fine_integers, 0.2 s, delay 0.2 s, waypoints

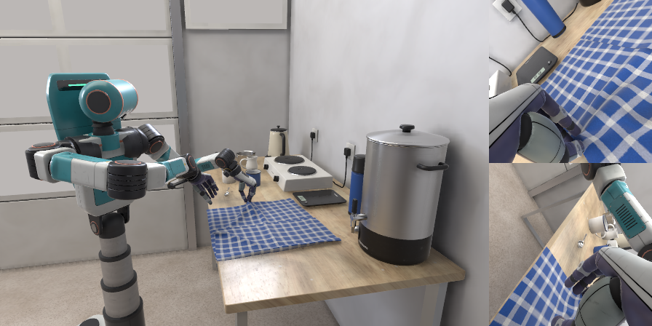R 277 282 984, 41 29 -87, -63 77 -4, 40, tips 15 20 122, 21 75 123, 4 75 123, -12 76 119, -28 78 107. L 325 493 919, -2 -1 -100, -81 -58 2, 0, tips 15 -37 123, 21 -55 121, 4 -50 124, -13 -48 119, -27 -55 107. Camera 1087 -608 1478, -56 78 -28, 82 57 -2
27703,28226,98445,-8940,24757,1911,4007,1473,2024,12225,2101,7542,12291,404,7519,12305,-1229,7607,11918,-2770,7766,10722,32508,49330,91866,27797,-14289,-202,10,1469,-3709,12315,2115,-5471,12105,406,-4968,12412,-1278,-4787,11930,-2742,-5493,10715

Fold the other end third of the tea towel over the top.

26846,29099,97445,-10181,23839,2157,3985,1483,2025,12231,2077,7465,12364,403,7549,12256,-1231,7588,11915,-2758,7842,10744,33072,48516,96866,24915,-17406,-1261,0,1462,-4167,12237,2115,-4972,12005,426,-4761,12326,-1279,-4780,11929,-2778,-4994,10650
